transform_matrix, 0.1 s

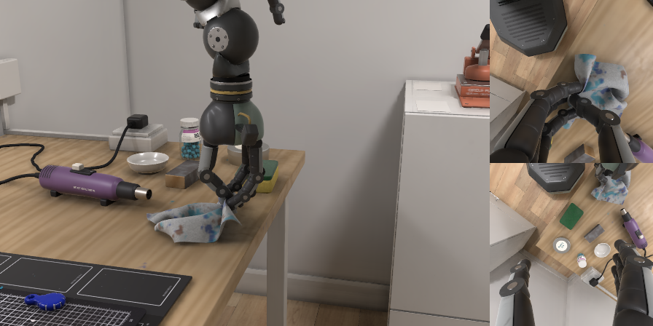R 549 110 290, 0 0 -100, 0 100 0, 126, tips 0 -75 145, 23 74 147, 0 74 147, -23 74 147. L 358 240 47, 0 1 -100, 29 96 1, 0, tips 0 5 143, 23 6 142, 0 -11 147, -23 8 141. Camera -371 639 366, 82 -48 -31, -50 -86 -1
right matrix: -1.000 -0.001 -0.002 0.549 -0.001 1.000 -0.003 0.110 0.002 -0.003 -1.000 0.290; gripper: 0.126; thumb: 0.000 -0.075 0.145; index: 0.023 0.074 0.147; middle: 0.000 0.074 0.147; ring: -0.023 0.074 0.147
left matrix: -0.958 0.287 -0.001 0.358 0.287 0.958 0.007 0.240 0.003 0.007 -1.000 0.047; gripper: 0.000; thumb: 0.000 0.005 0.143; index: 0.023 0.006 0.142; middle: 0.000 -0.011 0.147; ring: -0.023 0.008 0.141

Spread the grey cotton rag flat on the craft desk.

right matrix: -1.000 -0.001 -0.001 0.549 -0.001 1.000 -0.002 0.110 0.001 -0.002 -1.000 0.289
left matrix: -0.955 0.297 -0.001 0.358 0.297 0.955 0.005 0.245 0.003 0.005 -1.000 0.062; thumb: 0.000 -0.012 0.133; middle: 0.000 0.004 0.142
